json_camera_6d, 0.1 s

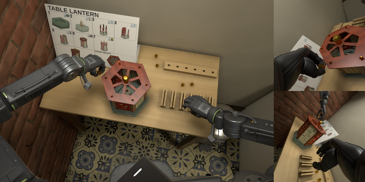R 209 74 895, -15 13 98, -72 -69 -2, 25, tips 12 21 104, 17 58 106, 3 58 105, -10 58 102, -23 60 92. L -153 -76 902, 0 34 94, -64 72 -26, 10, tips 12 -27 105, 20 -49 106, 6 -51 105, -8 -34 54, -18 -33 49. Base. Camera 1063, 0 -34 -94
{"right": {"position": [0.209, 0.074, 0.895], "rotation": [-0.673, 0.711, -0.204, -0.723, -0.690, -0.020], "gripper": 0.025, "thumb": [0.012, 0.021, 0.104], "index": [0.017, 0.058, 0.106], "middle": [0.003, 0.058, 0.105], "ring": [-0.010, 0.058, 0.102], "little": [-0.023, 0.060, 0.092]}, "left": {"position": [-0.153, -0.076, 0.902], "rotation": [0.767, 0.601, -0.223, -0.641, 0.722, -0.260], "gripper": 0.010, "thumb": [0.012, -0.027, 0.105], "index": [0.020, -0.049, 0.106], "middle": [0.006, -0.051, 0.105], "ring": [-0.008, -0.034, 0.054], "little": [-0.018, -0.033, 0.049]}, "base": [0.000, 0.000, 0.000]}

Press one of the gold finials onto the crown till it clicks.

{"right": {"position": [0.210, 0.074, 0.895], "rotation": [-0.673, 0.711, -0.203, -0.723, -0.690, -0.020], "gripper": 0.025, "thumb": [0.012, 0.020, 0.105], "index": [0.017, 0.058, 0.106], "middle": [0.003, 0.058, 0.105], "ring": [-0.010, 0.058, 0.102], "little": [-0.023, 0.059, 0.092]}, "left": {"position": [-0.130, -0.067, 0.893], "rotation": [0.766, 0.601, -0.228, -0.643, 0.720, -0.262], "gripper": 0.000, "thumb": [0.013, -0.031, 0.104], "index": [0.019, -0.047, 0.105], "middle": [0.006, -0.050, 0.105], "ring": [-0.008, -0.034, 0.054], "little": [-0.017, -0.033, 0.049]}, "base": [0.000, 0.000, 0.000]}
